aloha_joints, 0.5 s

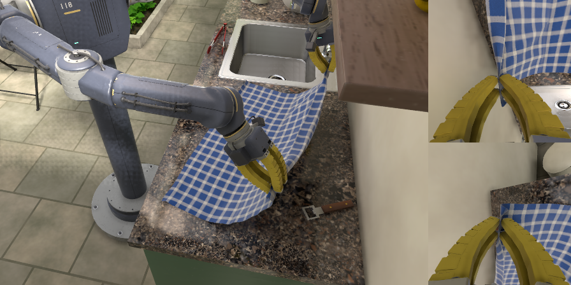R joints 91 -8 -92 32 -119 57 -87, 910 110 197, 64 26 -72, -63 -36 -69, 1. L joints 95 69 -91 89 101 -92 -13, 652 595 187, 37 19 -91, -80 -43 -42, 1. Camera 1191 -277 837, -55 40 -73, 59 81 0
[1.661, 1.200, -1.594, 1.555, 1.755, -1.601, -0.223, 0.01, 1.590, -0.133, -1.613, 0.566, -2.074, 0.988, -1.510, 0.01]

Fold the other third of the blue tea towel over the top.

[1.644, 1.178, -1.598, 1.507, 1.791, -1.608, -0.249, 0.01, 1.565, -0.134, -1.613, 0.560, -2.083, 0.950, -1.492, 0.01]
